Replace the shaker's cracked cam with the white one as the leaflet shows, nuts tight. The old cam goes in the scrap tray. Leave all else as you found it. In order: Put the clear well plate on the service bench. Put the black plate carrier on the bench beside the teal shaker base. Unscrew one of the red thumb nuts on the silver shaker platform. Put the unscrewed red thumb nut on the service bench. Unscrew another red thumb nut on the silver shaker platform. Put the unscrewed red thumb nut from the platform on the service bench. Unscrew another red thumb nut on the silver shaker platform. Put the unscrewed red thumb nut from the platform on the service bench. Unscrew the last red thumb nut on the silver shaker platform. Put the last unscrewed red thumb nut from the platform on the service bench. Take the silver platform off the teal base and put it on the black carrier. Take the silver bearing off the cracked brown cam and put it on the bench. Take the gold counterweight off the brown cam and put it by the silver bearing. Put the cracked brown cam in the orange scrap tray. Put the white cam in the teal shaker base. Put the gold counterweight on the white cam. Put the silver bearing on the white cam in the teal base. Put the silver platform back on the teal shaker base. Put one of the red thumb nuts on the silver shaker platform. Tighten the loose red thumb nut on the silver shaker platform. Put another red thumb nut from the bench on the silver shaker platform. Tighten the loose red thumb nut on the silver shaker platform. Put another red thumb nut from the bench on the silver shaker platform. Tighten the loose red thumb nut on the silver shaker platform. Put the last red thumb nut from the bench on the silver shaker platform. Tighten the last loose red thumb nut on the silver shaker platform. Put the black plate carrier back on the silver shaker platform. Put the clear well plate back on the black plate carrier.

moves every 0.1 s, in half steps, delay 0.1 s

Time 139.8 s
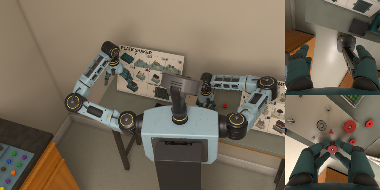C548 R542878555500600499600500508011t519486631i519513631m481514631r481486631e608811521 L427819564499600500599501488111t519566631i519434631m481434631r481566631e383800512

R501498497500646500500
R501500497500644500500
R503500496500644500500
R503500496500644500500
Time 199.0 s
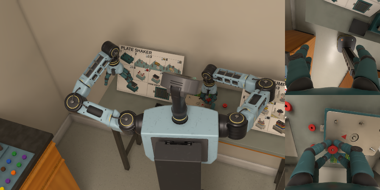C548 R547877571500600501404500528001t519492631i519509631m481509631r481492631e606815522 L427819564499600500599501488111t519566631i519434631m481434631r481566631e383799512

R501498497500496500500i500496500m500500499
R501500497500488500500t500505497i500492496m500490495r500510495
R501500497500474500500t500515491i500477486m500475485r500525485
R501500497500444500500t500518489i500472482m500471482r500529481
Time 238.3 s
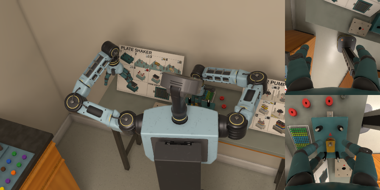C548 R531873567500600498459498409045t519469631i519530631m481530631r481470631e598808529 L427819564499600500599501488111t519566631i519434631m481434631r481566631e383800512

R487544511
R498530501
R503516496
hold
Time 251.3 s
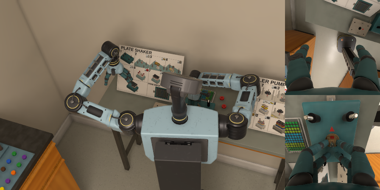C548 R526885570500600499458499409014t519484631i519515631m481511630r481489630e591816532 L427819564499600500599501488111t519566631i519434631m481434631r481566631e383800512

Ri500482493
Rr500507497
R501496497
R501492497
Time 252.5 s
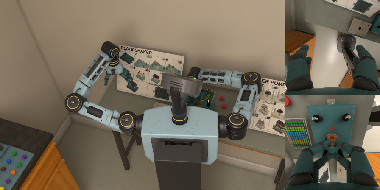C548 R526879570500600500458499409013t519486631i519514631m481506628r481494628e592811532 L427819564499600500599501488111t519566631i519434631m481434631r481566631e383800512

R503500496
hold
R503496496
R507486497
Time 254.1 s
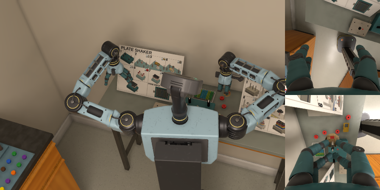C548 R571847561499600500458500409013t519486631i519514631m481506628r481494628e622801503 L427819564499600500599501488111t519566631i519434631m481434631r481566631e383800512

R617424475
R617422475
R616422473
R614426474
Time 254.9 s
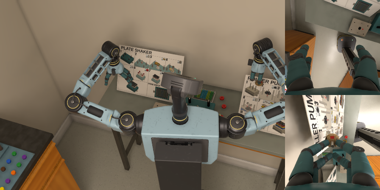C548 R605825554499600500458499409013t519486631i519514631m481506628r481494628e628800487 L427819564499600500599501488111t519566631i519434631m481434631r481566631e383800512

hold
hold
hold
hold
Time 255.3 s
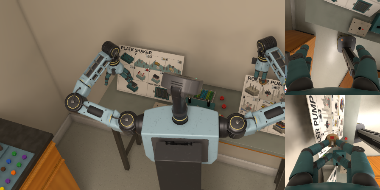C548 R608823554499600500458499409013t519486631i519514631m481506628r481494628e629799486 L427819564499600500599501488111t519566631i519434631m481434631r481566631e383800512

hold
Rt500510497i500481492
hold
R498498496
hold
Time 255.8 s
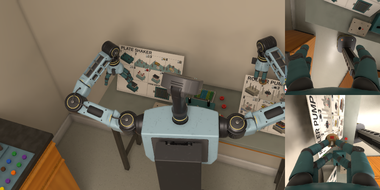C548 R608823554499600499458499409013t519485631i519513631m481506628r481494628e629799486 L427819564499600500599501488111t519566631i519434631m481434631r481566631e383800512

hold
hold
hold
B499494500
B497483500
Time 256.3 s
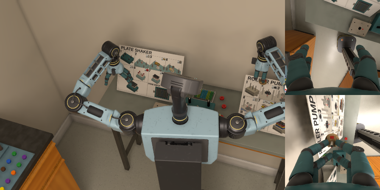C548 R608823554500600499458499409013t519485631i519513631m481506628r481494628e629799486 L427819564499600500599501488111t519566631i519434631m481434631r481566631e383800512

B494469500
B492458500
B490449500
R509502496 B489443500
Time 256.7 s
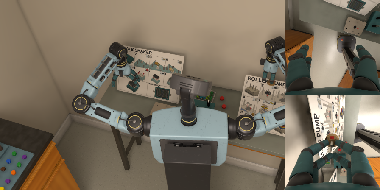C548 R624823548500600499458499409013t519485631i519513631m481506628r481494628e645800480 L443819559499600500599501488111t519566631i519434631m481434631r481566631e399799507

B489439500
B489438500
B489441500
B490446500
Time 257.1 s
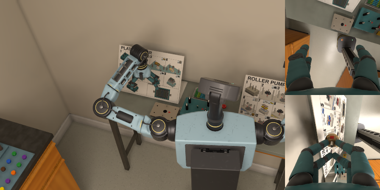C548 R645823542499600499458499409013t519485631i519513631m481506628r481494628e663799475 L465819552499600500599501488111t519566631i519434631m481434631r481566631e418800501

B492453500
B493463500
B495475500
B498488500
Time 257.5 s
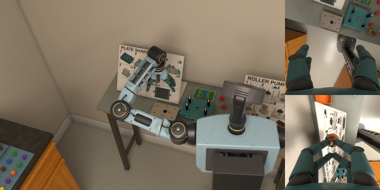C548 R665823536499600500458499409013t519485631i519513631m481506628r481494628e685799468 L485819546498600500599502488111t519566631i519434631m481434631r481566631e439800494

hold
hold
hold
hold
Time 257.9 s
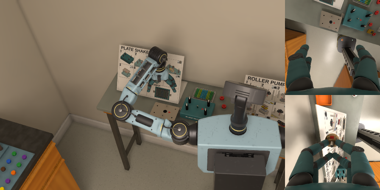C548 R663823536500600499458499409013t519485631i519513631m481506628r481494628e685799468 L483820546499600500599501488111t519566631i519434631m481434631r481566631e440800494

hold
hold
hold
hold
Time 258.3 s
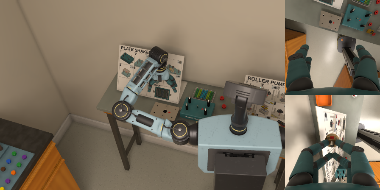C548 R665823536499600500458499409013t519485631i519513631m481506628r481494628e685799468 L484819546498600500599502488111t519566631i519434631m481434631r481566631e440800494

R512500497
R533502491500498500500
R568506485
R599510479500496500500
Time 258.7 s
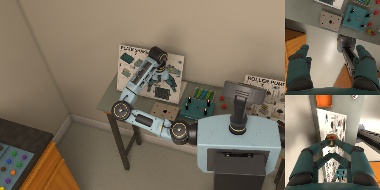C548 R667823535499600499459499409013t519485631i519513631m481506628r481494628e686800467 L484819546499600500599501488111t519566631i519434631m481434631r481566631e440800494

R620514477500494500500
R633514476502494499500
R635514477501494497500
R637514476501494497500
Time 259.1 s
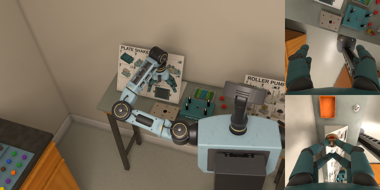C548 R688826532498600500462499408013t519485631i519513631m481506628r481494628e687802462 L484819546499600500599501488111t519566631i519434631m481434631r481566631e440800494

R634518475501494497500
R628524476501494497500
R606542480
R577566485500496496500
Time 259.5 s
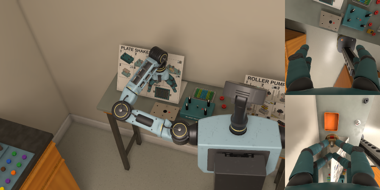C548 R710829528498600500465499406013t519485631i519513631m481506628r481494628e687803461 L484819546499600500599501488111t519566631i519434631m481434631r481566631e440800494

R546596489
R521618492
R506632495
R501640497
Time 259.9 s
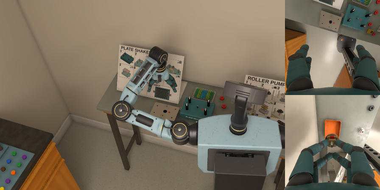C548 R718848527500600499466499406013t519485631i519513631m481506628r481494628e688807458 L484819546499600500599501488111t519566631i519434631m481434631r481566631e440800494

R499642498
R498642496
R498638496
R496632497e500516518
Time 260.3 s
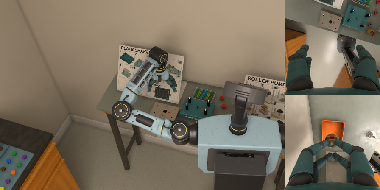C548 R719869527500600499466499406013t519485631i519513631m481506628r481494628e688809458 L484819546499600500599501488111t519566631i519434631m481434631r481566631e440800494

R496616497e497516526
R495598498e497514526
R496574497
R497556499
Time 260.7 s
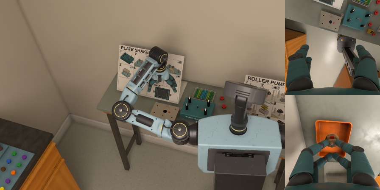C548 R718889527500600499466499406013t519485631i519513631m481506628r481494628e687812462 L484819546499600500599501488111t519566631i519434631m481434631r481566631e440800494

R497536499
R497522499
hold
hold
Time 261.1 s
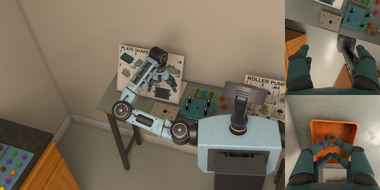C548 R718896527500600499466499406013t519485631i519513631m481506628r481494628e687814464 L484819546499600500599501488111t519566631i519434631m481434631r481566631e440800494

hold
hold
hold
R499500498t500509497i500487495m500494498r500505498
Rt500503499i500496498m500498499r500502499
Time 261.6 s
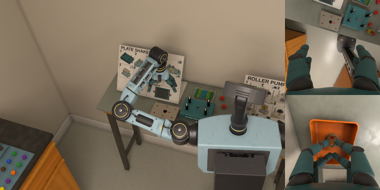C548 R718896527500600500466500406013t519485631i519513631m481506628r481494628e687814464 L484819546499600500599501488111t519566631i519434631m481434631r481566631e440800494

Rt500499500i500501500m500501500r500499500
Rt500497500i500503500m500503500r500497500
Rt500495500i500505500m500505500r500495500
Rt500490500i500511500m500513502r500487502
Ri500509500m500514503r500487503
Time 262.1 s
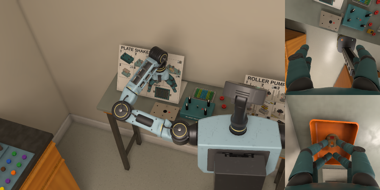C548 R718896527500600500466500406019t519482632i519517631m481509628r481491628e687814464 L484819546499600500599501488111t519566631i519434631m481434631r481566631e440800494

Rt500496499m500512502r500489502
Ri500502499r500493501
Rt500501500m500504501r500496501
hold
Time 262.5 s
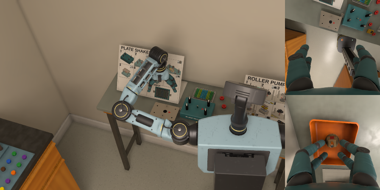C548 R718896527500600500466500406035t519475631i519525631m481522631r481478630e687814464 L484819546499600500599501488111t519566631i519434631m481434631r481566631e440800494

Rt500501500
Rr500499500
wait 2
R499482498
R498466496500496500500
R495448485500480500500
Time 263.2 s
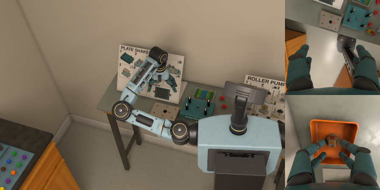C548 R718894527500600500466500406033t519476631i519525631m481524631r481476631e687814463 L484819546499600500599501488111t519566631i519434631m481434631r481566631e440800494

R491444469500458500500
R484456448500426500500
R479474428500396500500
R477490416498374501500
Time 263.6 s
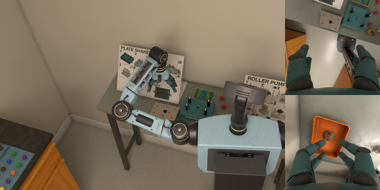C548 R716886520501600500502500400033t519476631i519525631m481524631r481476631e688811452 L484819546499600500599501488111t519566631i519434631m481434631r481566631e440800494

R475500408499364503500
R475502408499362503500
R474504406499360503500
R474504406498360501500e480492417 Le501498502
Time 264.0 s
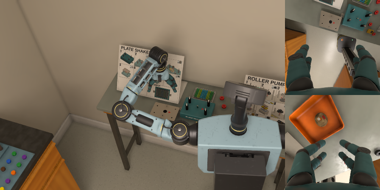C548 R713886506501600500566500425033t519476631i519525631m481524631r481476631e687810441 L484819546499600500599501488111t519566631i519434631m481434631r481566631e440800494

R476504405498360501500e475494416
R474502406498360501500e471496416
R474504406499360503500
R474504410499364503500
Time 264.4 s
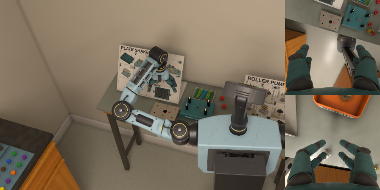C548 R710887491501600500600499497033t519476631i519525631m481524631r481476631e683808426 L484819546499600500599501488111t519566631i519434631m481434631r481566631e440800494

R477504416498374501500
R480502432498398501500e469488450
R487502451498428501500 Le500500500
R491502473499460503500e489500481
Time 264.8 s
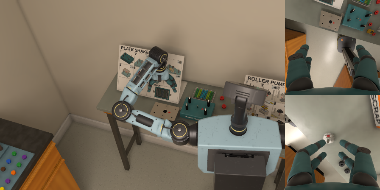C548 R706888477501600500575499566033t519476631i519525631m481524631r481476631e676805414 L484819546499600500599501488111t519566631i519434631m481434631r481566631e440800495

R496500487
R497500495500494500500
hold
R499500498500500500500
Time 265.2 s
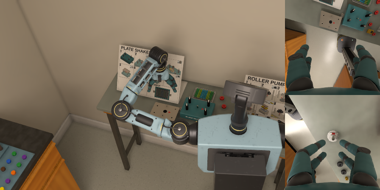C548 R706888476500600500570500572033t519476631i519525631m481524631r481476631e676805412 L484819546498600500599502488111t519566631i519434631m481434631r481566631e440799494

hold
hold
hold
R501510497500508500500t500502500i500498500m500496499r500503500
R501522497500514500500t500505499i500492499m500491498r500508498
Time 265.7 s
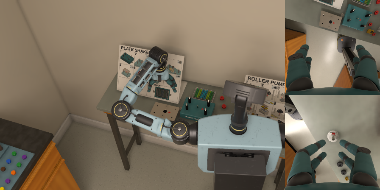C548 R706888476500600500570500571033t519476631i519525631m481524631r481476631e676805413 L484819546499600500599501488111t519566631i519434631m481434631r481566631e440799494

R501538497500516500500t500502500i500498500m500496499r500503500
R499546498502512499500t500505499i500492498m500492498r500508498
R499540498t500498501i500502501m500504501r500497501
R499528498
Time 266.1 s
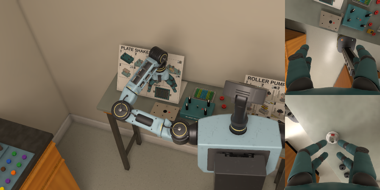C548 R706894476500600500576500565023t519480630i519519630m481517630r481482630e678806415 L484819546499600500599501488111t519566631i519434631m481434631r481566631e440799494

hold
Rt500499500
hold
hold
Rt500512500i500489500m500489500r500511500
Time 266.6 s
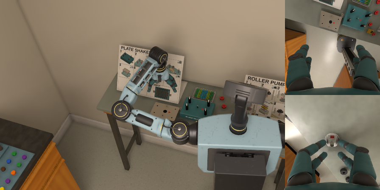C548 R706897476500600500576500565029t519477631i519522631m481522631r481478631e678806416 L484819546499600500599501488111t519566631i519434631m481434631r481566631e440799494

Rt500503499i500495499m500495499r500505499
Rt500503500i500496500m500496500r500504500
Rt500505500i500495500m500495500r500505500
Rt500504500m500496500r500504500
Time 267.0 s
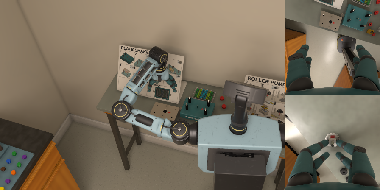C548 R706897476500600500576500565019t519482631i519517631m481517631r481483631e678806416 L484819546499600500599501488111t519566631i519434631m481434631r481566631e440799494

Rt500502500i500495500m500495500r500505500
Rt500503499i500494498m500497499r500503499
Rt500507497i500488495m500492496r500508496
Rt500512495i500483492m500487493r500513493
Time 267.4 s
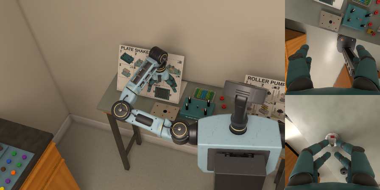C548 R706897476500600500576499565015t519484632i519515632m481511631r481488630e678806416 L484819546499600500599501488111t519566631i519434631m481434631r481566631e440799494

hold
Rt500512495m500491496r500509496
R498492496i500483493m500492497r500508497
R498482496t500511496
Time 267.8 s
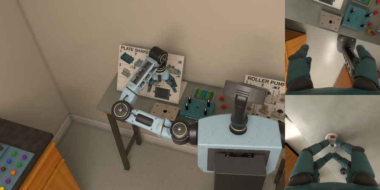C548 R706897476500600500576500565013t519486631i519514631m481506627r481494627e678806416 L484819546499600500599501488111t519566631i519434631m481434631r481566631e440799494

R499472498
R497468499e491500486
R497474499
hold
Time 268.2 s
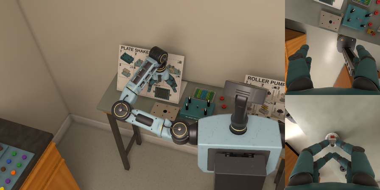C548 R706893476500600501576499565013t519486631i519514631m481506628r481494628e676805414 L484819546499600500599501488111t519566631i519434631m481434631r481566631e440799494

hold
hold
hold
R493488503500504500500
R482478509500510500500
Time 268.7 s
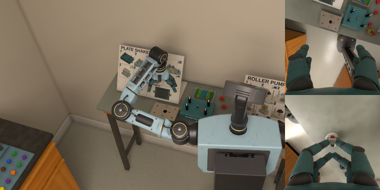C548 R706891476500600500576500565013t519486631i519514631m481506628r481494628e676805413 L484819546499600500599501488111t519566631i519434631m481434631r481566631e440799494

R459462525500526500500
R434452539500544500500
R411446554500560500500e504502505
R395448564500568500500e511508517
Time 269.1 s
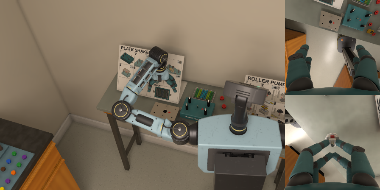C548 R699885481501600500586499551013t519486631i519514631m481506628r481494628e676804413 L484819546498600500599502488111t519566631i519434631m481434631r481566631e440799494

R387450570500572500500e520512532
R385452571501574502500e526514545
R385450571501576502500
R386450568501576502500
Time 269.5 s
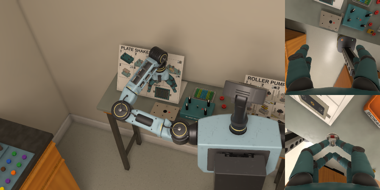C548 R680877492501600500599499511013t519486631i519514631m481506628r481494628e680807420 L484819546499600500599501488111t519566631i519434631m481434631r481566631e440799494

R386450568501576502500
R386450568501576502500
R385450569501576502500
R385452571501576502500
